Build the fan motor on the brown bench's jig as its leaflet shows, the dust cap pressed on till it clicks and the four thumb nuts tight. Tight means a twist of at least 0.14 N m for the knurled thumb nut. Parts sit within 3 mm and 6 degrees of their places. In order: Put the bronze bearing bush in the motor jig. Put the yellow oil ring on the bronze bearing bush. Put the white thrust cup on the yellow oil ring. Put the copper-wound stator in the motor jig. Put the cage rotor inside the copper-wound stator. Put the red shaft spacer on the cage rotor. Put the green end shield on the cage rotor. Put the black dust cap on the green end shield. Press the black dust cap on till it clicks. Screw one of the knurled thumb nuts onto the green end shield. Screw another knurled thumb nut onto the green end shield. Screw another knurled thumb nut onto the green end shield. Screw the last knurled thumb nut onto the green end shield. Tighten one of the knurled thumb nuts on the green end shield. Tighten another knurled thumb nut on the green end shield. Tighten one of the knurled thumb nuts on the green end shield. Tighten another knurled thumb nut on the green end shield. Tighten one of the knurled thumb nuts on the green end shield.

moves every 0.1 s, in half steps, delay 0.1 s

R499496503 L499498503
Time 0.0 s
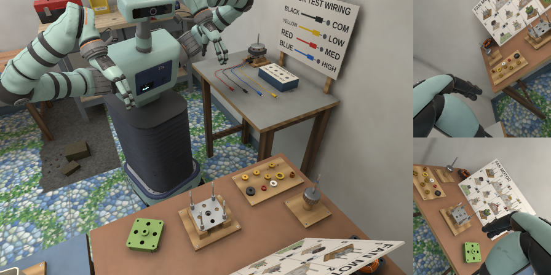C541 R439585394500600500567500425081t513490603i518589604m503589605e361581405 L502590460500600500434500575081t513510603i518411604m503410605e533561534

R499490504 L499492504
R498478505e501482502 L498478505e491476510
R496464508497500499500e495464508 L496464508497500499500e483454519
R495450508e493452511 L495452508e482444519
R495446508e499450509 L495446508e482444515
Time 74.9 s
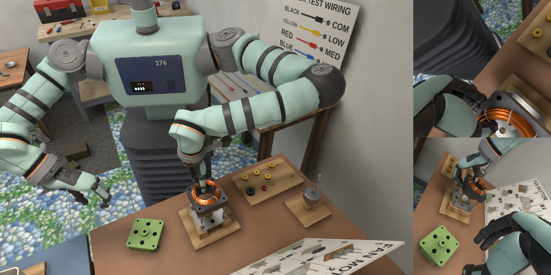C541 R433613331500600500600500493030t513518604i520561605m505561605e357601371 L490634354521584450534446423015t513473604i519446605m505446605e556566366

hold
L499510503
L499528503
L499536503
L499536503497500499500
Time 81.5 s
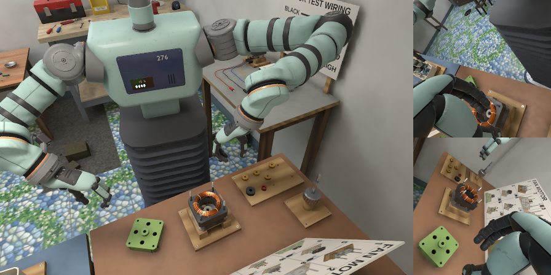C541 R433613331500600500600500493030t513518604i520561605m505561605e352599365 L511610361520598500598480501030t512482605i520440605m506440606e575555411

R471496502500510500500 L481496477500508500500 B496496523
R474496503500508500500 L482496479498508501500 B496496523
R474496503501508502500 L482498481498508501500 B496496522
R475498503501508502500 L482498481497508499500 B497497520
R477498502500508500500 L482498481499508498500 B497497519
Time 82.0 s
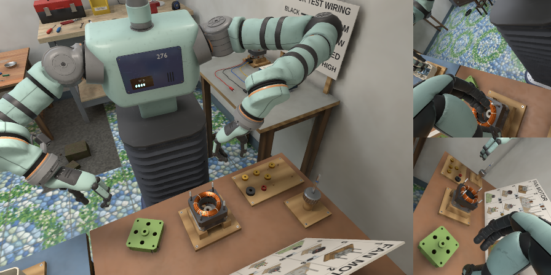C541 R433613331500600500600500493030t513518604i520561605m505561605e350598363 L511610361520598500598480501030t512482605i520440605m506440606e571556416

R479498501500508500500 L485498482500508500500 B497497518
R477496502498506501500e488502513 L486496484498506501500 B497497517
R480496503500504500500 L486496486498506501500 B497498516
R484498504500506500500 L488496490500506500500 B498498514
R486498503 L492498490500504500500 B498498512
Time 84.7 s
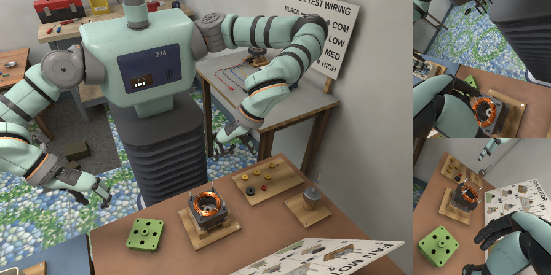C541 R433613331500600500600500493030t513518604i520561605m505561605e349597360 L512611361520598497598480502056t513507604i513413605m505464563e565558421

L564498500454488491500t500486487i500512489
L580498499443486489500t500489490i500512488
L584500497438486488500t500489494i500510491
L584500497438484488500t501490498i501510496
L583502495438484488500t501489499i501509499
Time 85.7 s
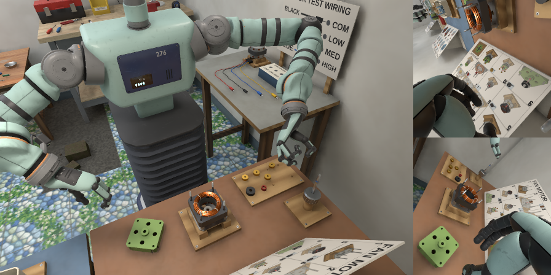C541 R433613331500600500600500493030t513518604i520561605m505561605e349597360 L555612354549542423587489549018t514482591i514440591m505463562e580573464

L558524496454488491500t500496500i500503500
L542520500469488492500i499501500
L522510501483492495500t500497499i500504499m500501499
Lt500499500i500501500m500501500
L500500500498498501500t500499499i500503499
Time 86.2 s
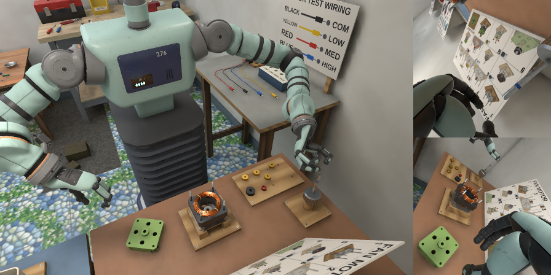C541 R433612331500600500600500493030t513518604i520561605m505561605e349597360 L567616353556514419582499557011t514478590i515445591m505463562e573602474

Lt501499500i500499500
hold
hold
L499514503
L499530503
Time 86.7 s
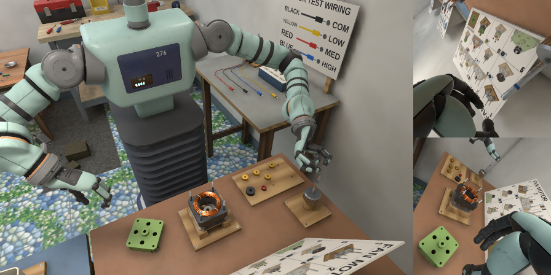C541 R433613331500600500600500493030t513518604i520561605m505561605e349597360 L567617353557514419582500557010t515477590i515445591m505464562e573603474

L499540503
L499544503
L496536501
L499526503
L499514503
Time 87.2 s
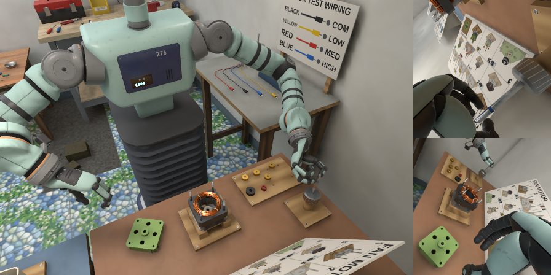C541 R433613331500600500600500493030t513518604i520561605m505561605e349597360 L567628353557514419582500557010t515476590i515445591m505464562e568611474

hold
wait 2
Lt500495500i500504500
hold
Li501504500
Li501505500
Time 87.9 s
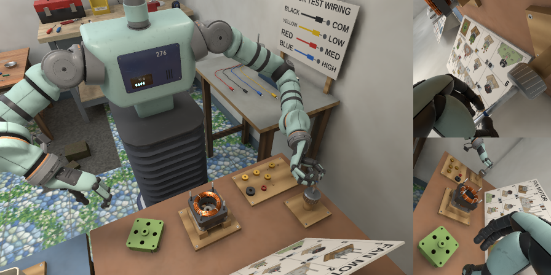C541 R433613331500600500600500493030t513518604i520561605m505561605e349597360 L567630353557514419582500557005t515473590i515448591m505464562e567613474

hold
Lt500499500i500505500
Lt500498500i500505500
Lt500497500i500505500
Lt500497500i500499500
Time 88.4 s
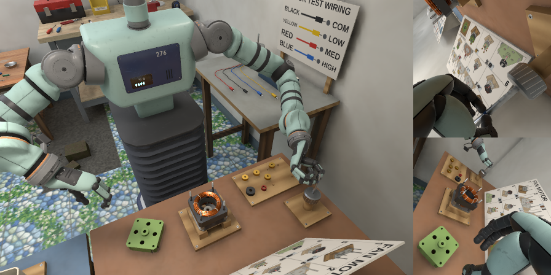C541 R433613331500600500600500493030t513518604i520561605m505561605e349597360 L567630353557514419582500557000t515471590i515453592m505464562e567613474

Lt500499499i500502498
Lt500498498i501504497m500499499
Lt500498498m500500498
Lt500497498i501505498
Lt501496498i501505498m500500497
Lt501495498
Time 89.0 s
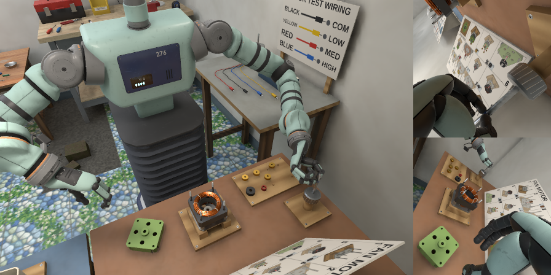C541 R433613331500600500600500493030t513518604i520561605m505561605e349597360 L567630353557514419582500557000t515470590i516454591m505464561e567613474

Lt501494498i501506497m500500498
Lt500493497i501507497m500500498
hold
L501488502t501492496i502508495m500500498
L501472502t501491496i502509495m500499498
L499456503t501490495i501510494
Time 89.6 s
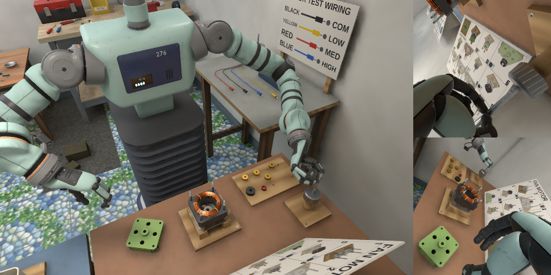C541 R433613331500600500600500493030t513518604i520561605m505561605e349597360 L567628353557515419582500557000t516470591i519454592m505463557e568612474

L499448503
L499446503t500489494i499512492m500500499
L499452503
L498466501
Lt501488493i502512491m500500498
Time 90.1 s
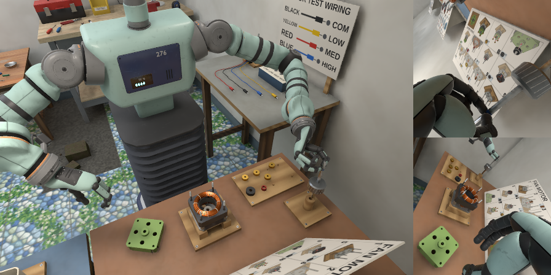C541 R433613331500600500600500493030t513518604i520561605m505561605e349597360 L567616353557514419582500558000t516470590i517455592m505463555e573603474

L499494503
hold
hold
L484480502
L466468500
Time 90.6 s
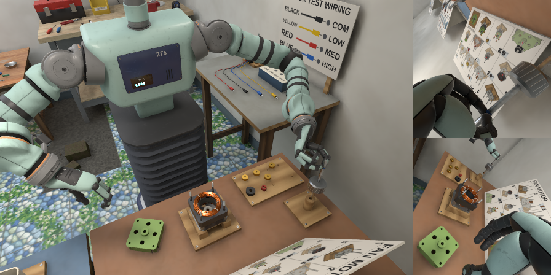C541 R433613331500600500600500493030t513518604i520561605m505561605e349597360 L566615353557515419582500558000t516470590i516455592m505463553e573602474

L450468497
L436474493
L430476494
L430476495
L430476495
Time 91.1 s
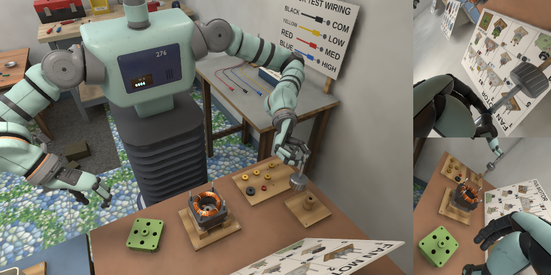C541 R433613331500600500600500493030t513518604i520561605m505561605e349597360 L551609351557514419582500558000t516470590i516455592m505463553e573603469

L428476494
L428476494
L430476495
L430476495
L428476494
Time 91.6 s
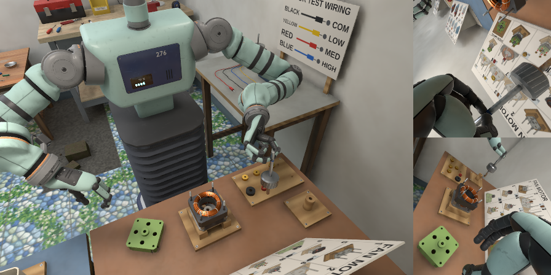C541 R433613331500600500600500493030t513518604i520561605m505561605e349597360 L531603349557514419582500558000t516470590i516455592m505463553e569610456

L428474494
L428476496
L428478496
L428482494
L428488494
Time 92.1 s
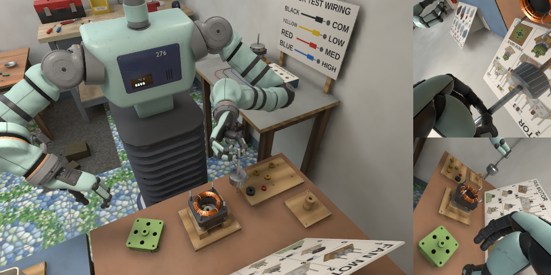C541 R433613331500600500600500493030t513518604i520561605m505561605e349596360 L513598347557514419582500558000t516470590i516455592m505463553e559617439

L428494496
L435506496
L446522498
L470542500
L492556503
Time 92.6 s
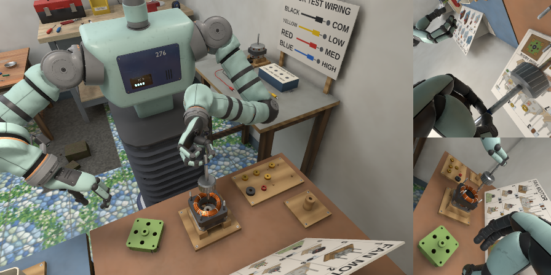C541 R433613330500600500600500493030t513518604i520561605m505561605e349596360 L494601345557514419582500558000t516470590i516455591m505463553e544624428

L501556504
L501546504t499487493i502511493
L499524504
L501506504
L501498502
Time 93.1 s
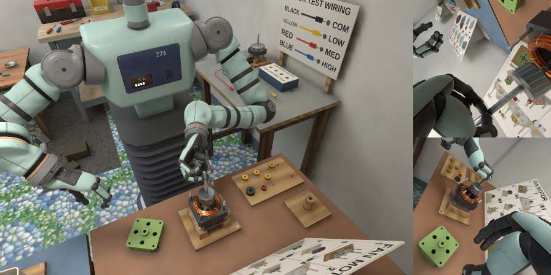C541 R433613331500600500600500493030t513518604i520561605m505561605e349597360 L494613345557514419582500557000t516469591i516455592m505463553e544629434

hold
hold
hold
L501494504
L504494505
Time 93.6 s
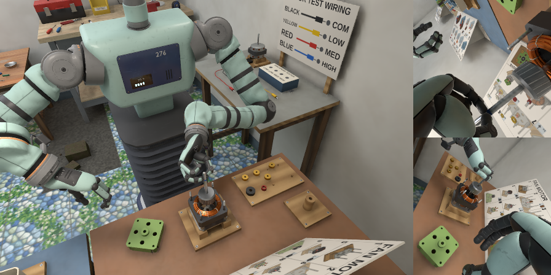C541 R433613331500600500600500493030t513518604i520561605m505561605e349597360 L494613345557514419582500557000t516469591i517455592m505463553e544629434

hold
hold
hold
L496498501e502496495
L492498503
L495498504
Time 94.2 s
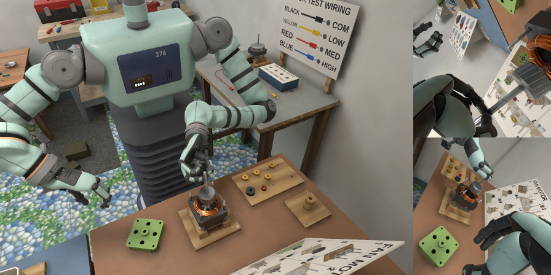C541 R433613331500600500600500493030t513518604i520561605m505561605e349597360 L494613345557514419582500557000t516469591i517455592m505463553e544628434

hold
hold
hold
L503504503
L503512503
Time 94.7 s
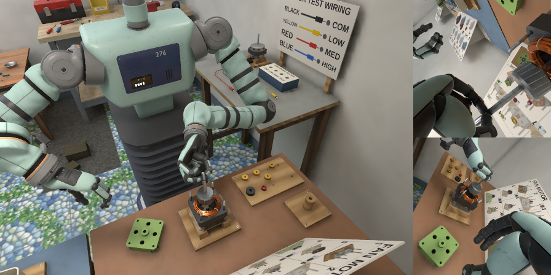C541 R433613331500600500600500493030t513518604i520561605m505561605e349597360 L493614345557514419582500557000t516469591i517455592m505463553e544629434

L505514502
L504514501
L505516502
L503514503
L503512503
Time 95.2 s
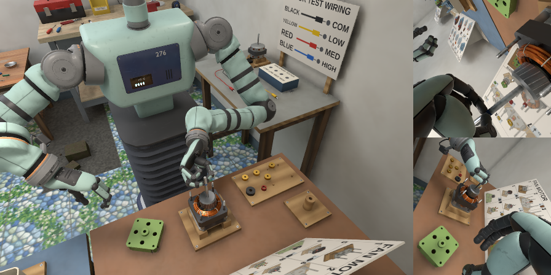C541 R433613331500600500600500493030t513518604i520561605m505561605e349596360 L494618345557514419582500557000t514469591i516455592m505463553e544629436

hold
hold
hold
Lt505488493
L503498501
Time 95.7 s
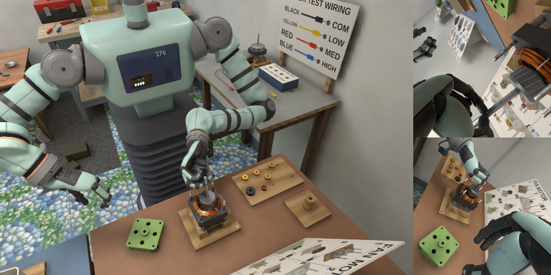C541 R433613331500600500600500493030t513518604i520561605m505561605e349597360 L494619345557514419582500557000t511469590i516455592m505463553e544630437

L501488502
L501478504
L501472504
L499478504
hold
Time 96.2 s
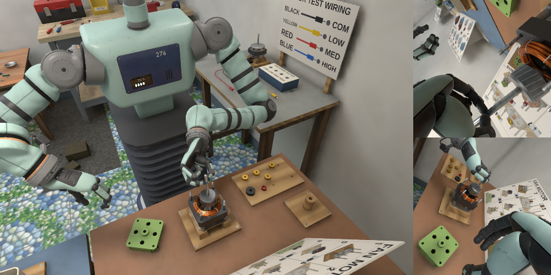C541 R433613330500600500600500493030t513518604i520561605m505561605e349597360 L494616345557515419582500557000t514469591i517455592m505463553e544629435

hold
hold
hold
L497494503
L493492505t504487492
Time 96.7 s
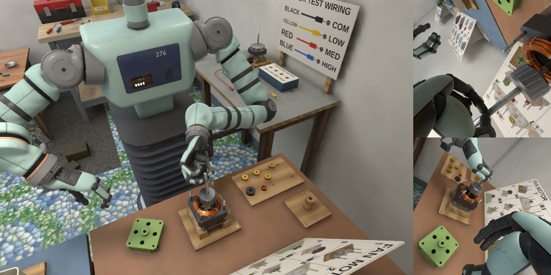C541 R433613331500600500600500493030t513518604i520561605m505561605e349597360 L494615345557514419582500557000t514469591i517455592m505463553e544629435

L493494505
hold
hold
hold
hold
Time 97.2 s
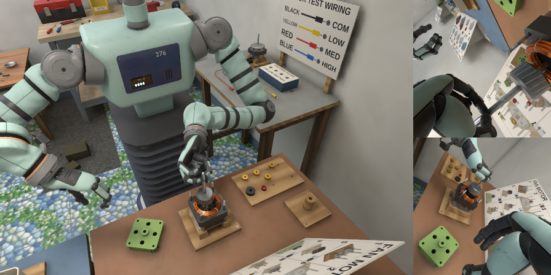C541 R433613331500600500600500493030t513518604i520561605m505561605e349597360 L493615345557514419582500557000t515469590i517455592m505463553e543629434

L505496502
L507494502
hold
hold
L501496504
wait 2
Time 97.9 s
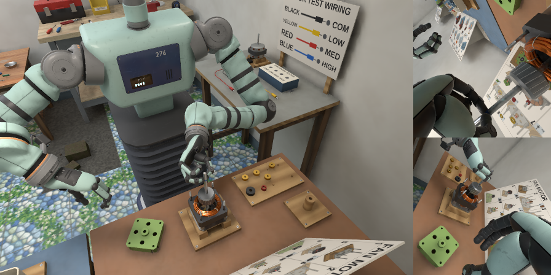C541 R433613331500600500600500493030t513518604i520561605m505561605e349597360 L494614345557514419582500557000t515469590i517455592m505463553e544629435

L499504504
L499512504
L501514502
L503516501
L501516504e506498504
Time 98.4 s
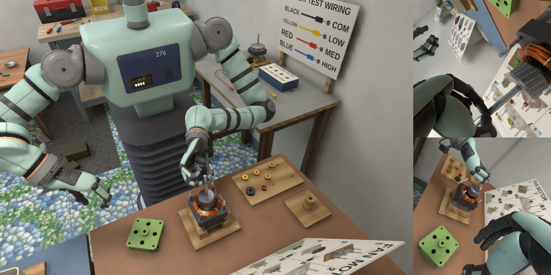C541 R433613331500600500600500493030t513518604i520561605m505561605e349597360 L494617345557514419582500557000t515469590i517455592m505463553e544630436

L501514504
L501508502
hold
hold
hold
L501508504
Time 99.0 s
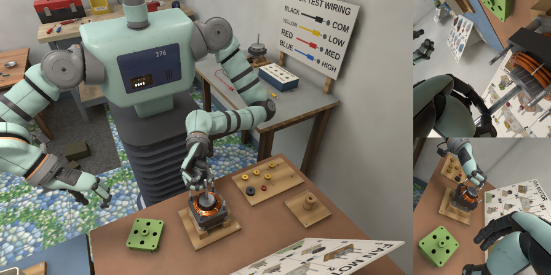C541 R433613331500600500600500493030t513518604i520561605m505561605e349597360 L494621345557514419582500557000t515469590i517455592m505463553e544630437

L501522504
L501526504
L501522502
L501512502
hold
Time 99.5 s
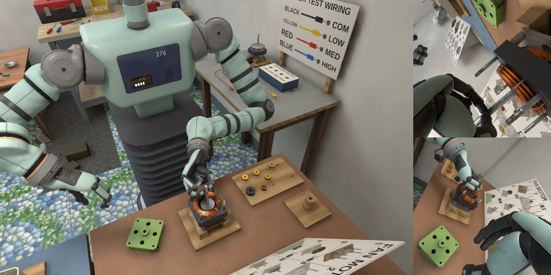C541 R433613331500600500600500493030t513518604i520561605m505561605e349597360 L494627345557514419582500558000t515469590i517455592m505463553e544631439

L501500504
hold
Lt502490495i501509494
L501500502t501497498i500503498
Lt500501500i500499500
Lt500502500
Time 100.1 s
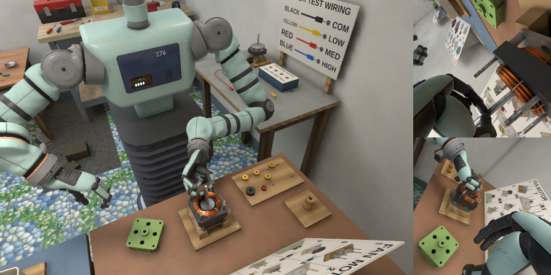C541 R433613331500600500600500493030t513518604i520561605m505561605e349597360 L494627345557514419582500557000t515470591i516455592m505463553e544631440

Lt500502500i500498500
Lt500503500i500497500
Lt500505500i499493500m500500501
Lt499510501i498488500m500501505
Lt499510500i498488499m500501506
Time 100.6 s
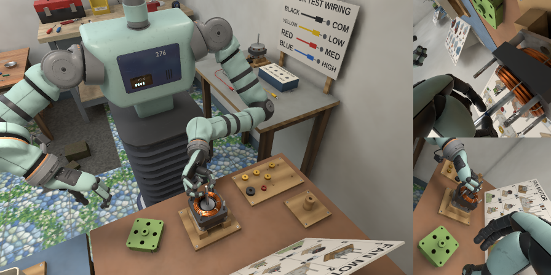C541 R433613331500600500600500493030t513518604i520561605m505561605e349597360 L494627345557514419582500557005t515474591i516449592m505463554e544631440

Lt499507500m500501506
Lm500500505
hold
L501496504
L501484504
